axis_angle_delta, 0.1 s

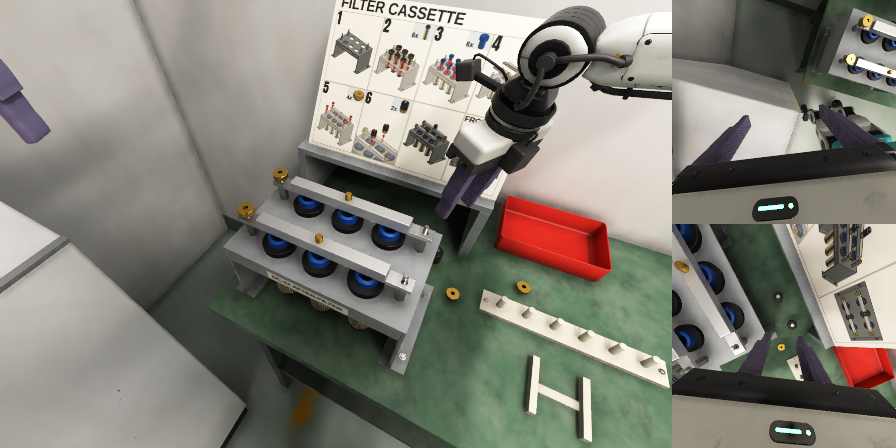R 525 -182 220, 12 8 -99, 53 -85 -1, 48. L 400 389 427, 0 0 -100, 0 -100 0, 128. Base. Head 3 49. Camera 148 4 592, 65 4 -76, 5 -100 0

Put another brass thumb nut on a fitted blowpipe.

right position: -0.9 -5.1 -2.1; rotation: -0.23 0.29 -0.93 5.9
left position: 0.0 0.0 0.0; rotation: 1.00 0.05 0.04 0.1
head: 0.2 0.0
